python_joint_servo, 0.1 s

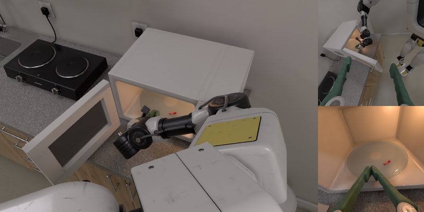R joints 64 40 -98 96 -19 -92 -41, 575 -398 18, 68 -59 -43, -66 -75 0, 0. L joints 90 43 -60 105 -72 30 -151, 449 99 360, -12 -75 -65, -76 49 -43, 124. Torso joints 595. Camera -67 -224 830, 63 -19 -75, -34 -94 -5
right.servo_j([1.117, 0.705, -1.718, 1.680, -0.340, -1.614, -0.723])
right.gripper.move(0.000)
left.servo_j([1.563, 0.757, -1.051, 1.838, -1.260, 0.515, -2.629])
left.gripper.move(0.124)
torso.move(0.595)

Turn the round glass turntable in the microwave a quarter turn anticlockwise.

right.servo_j([1.102, 0.763, -1.723, 1.735, -0.333, -1.630, -0.700])
left.servo_j([1.565, 0.756, -1.051, 1.838, -1.261, 0.514, -2.627])
